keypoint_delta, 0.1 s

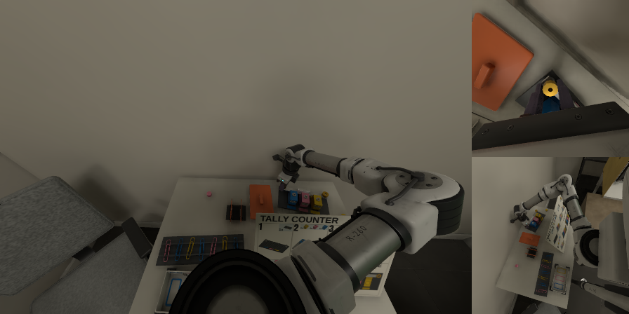R 236 652 449, 0 100 1, 66 -1 75, 27. Base. Camera 695, 0 71 71, 100 0 0

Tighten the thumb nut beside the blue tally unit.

R500500500490500489510499511 B500500500
